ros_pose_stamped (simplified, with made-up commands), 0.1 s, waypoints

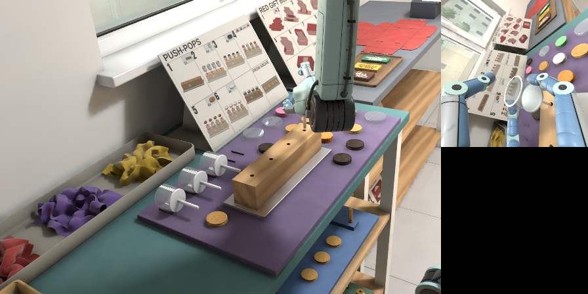R 401 30 191, 62 -75 -23, -17 15 -97, 60, tips 0 -45 146, 31 15 146, -32 13 146. Base. Camera -99 985 651, 55 -68 -48, -81 -58 -10
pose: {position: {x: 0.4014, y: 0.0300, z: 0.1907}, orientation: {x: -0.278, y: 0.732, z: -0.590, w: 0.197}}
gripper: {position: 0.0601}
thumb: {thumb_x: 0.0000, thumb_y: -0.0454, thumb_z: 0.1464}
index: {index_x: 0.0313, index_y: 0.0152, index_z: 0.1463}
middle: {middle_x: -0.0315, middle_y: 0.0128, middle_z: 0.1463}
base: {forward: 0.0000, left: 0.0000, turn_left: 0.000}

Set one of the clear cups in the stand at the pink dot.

pose: {position: {x: 0.4034, y: 0.0306, z: 0.1866}, orientation: {x: -0.279, y: 0.731, z: -0.591, w: 0.198}}
gripper: {position: 0.0455}
thumb: {thumb_x: 0.0000, thumb_y: -0.0455, thumb_z: 0.1464}
index: {index_x: 0.0121, index_y: 0.0129, index_z: 0.1405}
middle: {middle_x: -0.0129, middle_y: 0.0104, middle_z: 0.1410}
base: {forward: -0.0003, left: -0.0002, turn_left: 0.000}
